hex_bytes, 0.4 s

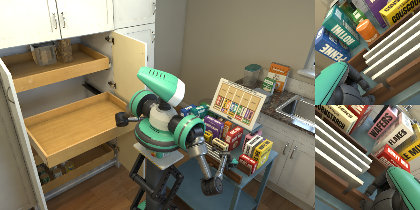R 548 1288 1343, 1 100 -1, 74 0 67, 0, tips 15 39 124, 16 55 125, 6 44 67, -10 40 59, -21 40 54. L 173 1287 1759, 0 100 1, -74 1 -67, 0, tips 15 -39 123, 16 -55 125, 6 -44 67, -10 -40 59, -21 -40 54. Base. Camera 2153, 2 50 86, 100 -4 0

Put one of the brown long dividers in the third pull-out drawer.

7FA7F5605800800800FFF8008008008008008008018027DC8028147D87FD8087F17FF7FB5F9800800800FFF8008008008008008008017FE7E38017F47EA7FE7F97F1800800800
